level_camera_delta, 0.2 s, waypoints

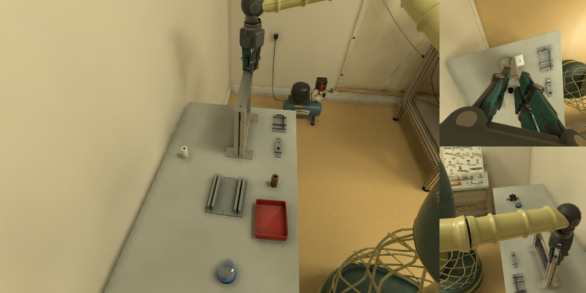R 106 541 1004, 0 100 -1, 75 0 -66, 19. Base. Camera 799, -2 71 71, 100 3 0

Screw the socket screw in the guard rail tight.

R494500503501448500500 B500500500
